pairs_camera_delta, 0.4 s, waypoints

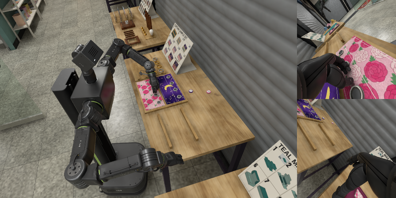R 99 303 918, 13 70 70, 84 -45 30, 81, tips 13 -10 103, 18 89 104, 3 89 105, -11 90 102, -24 88 86. L 43 -65 1559, 13 72 68, -27 -63 72, 16, tips 13 -25 104, 20 -54 105, 5 -54 105, -8 -34 56, -18 -33 51. Base. Camera 1065, -13 -71 -70

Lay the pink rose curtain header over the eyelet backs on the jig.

R: position x=+1 y=+1 z=+0 rotation rx=-0.2 ry=-0.2 rz=+0.2 | L: position x=+0 y=-21 z=-8 rotation rx=-0.1 ry=-0.3 rz=-0.4 grip=-1 thumb thumb_x=-1 thumb_y=+0 thumb_z=+0 index index_x=+0 index_y=+0 index_z=+0 middle middle_x=+0 middle_y=+0 middle_z=+0 ring ring_x=+0 ring_y=+0 ring_z=+0 little little_x=+0 little_y=+0 little_z=+0 | base forward=+0 left=+0 turn_left=+0.0
